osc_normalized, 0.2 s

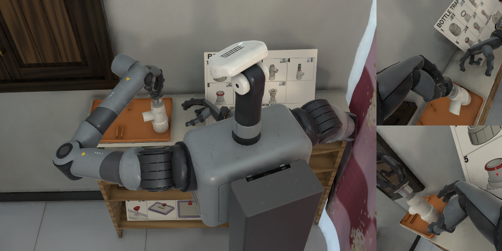R 535 6 95, 20 93 -30, 98 -20 1, 73, tips 17 2 124, 28 91 125, 6 92 125, -13 40 67. L 590 106 212, 1 -1 -100, -64 77 -1, 14, tips 17 -32 122, 25 -61 124, 6 -63 124, -13 -40 66. Base. Camera -551 308 1325, 63 -18 -75, -33 -94 -6

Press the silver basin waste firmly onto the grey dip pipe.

[0.000, 0.000, 0.000, 0.000, 0.000, 0.000, -0.52, 0.000, 0.000, 0.000, 0.000, 0.000, 0.000, 0.000, 0.000, 0.000, 0.000, 0.000, 0.000, 0.001, 0.000, -0.020, 0.000, 0.000, 0.000, 0.85, 0.006, -0.039, -0.005, -0.002, 0.013, -0.001, 0.000, 0.027, -0.001, 0.001, 0.000, -0.011, 0.000, 0.000, 0.000]
